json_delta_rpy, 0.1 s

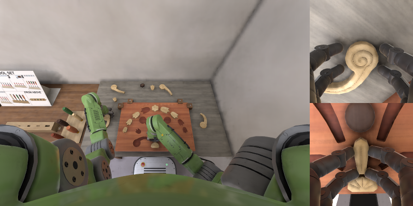R 283 -1 50, -3 0 -100, -1 -100 0, 15, tips 18 -15 145, 18 16 145, -18 12 144, -18 -11 144. L 442 366 20, 0 0 -100, 57 -82 0, 50, tips 19 33 146, 18 -34 146, -18 -34 146, -18 33 146. Base. Head 0 60. Camera 97 1 843, 50 0 -87, 0 -100 0

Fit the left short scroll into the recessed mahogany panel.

{"right": {"position": {"x": -0.6, "y": -0.9, "z": -1.0}, "rotation": {"roll": -0.1, "pitch": -0.8, "yaw": 0.0}, "grip": 0.00}}
